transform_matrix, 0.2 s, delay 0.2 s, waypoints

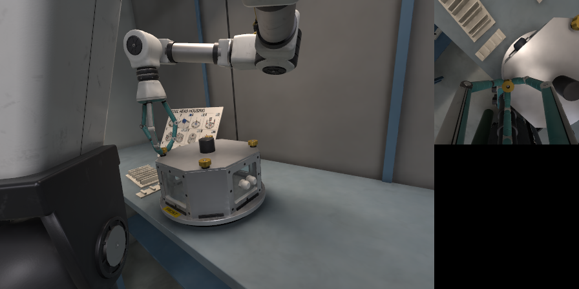R 453 9 180, 0 0 -100, -49 -87 0, 23, tips 0 -14 199, 16 11 199, -16 12 199. Base. Camera -143 -169 328, 97 1 -25, -2 -99 -10
matrix: 0.873 -0.487 -0.003 0.453 -0.487 -0.873 -0.001 0.009 -0.002 0.002 -1.000 0.180; gripper: 0.023; thumb: 0.000 -0.014 0.199; index: 0.016 0.011 0.199; middle: -0.016 0.012 0.199
base: 0.000 0.000 0.000

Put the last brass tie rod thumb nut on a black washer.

matrix: -0.038 -0.999 -0.003 0.455 -0.999 0.038 0.003 0.008 -0.003 0.003 -1.000 0.180; gripper: 0.008; thumb: 0.000 0.001 0.194; index: -0.016 -0.002 0.185; middle: 0.015 -0.002 0.186
